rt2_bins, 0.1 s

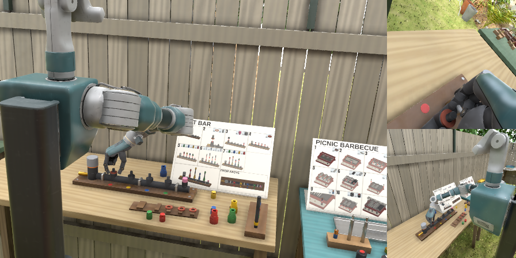R 525 64 66, -3 6 -100, -42 90 7, 18, tips 16 24 124, 15 70 125, 6 44 72, -10 40 64, -22 39 59. Base. Camera -869 -568 745, 93 20 -30, 22 -97 5

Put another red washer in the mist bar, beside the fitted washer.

0 128 128 133 128 128 128 207 128 128 128 128 128 128 128 128 128 128 128 129 128 128 128 128 128 128
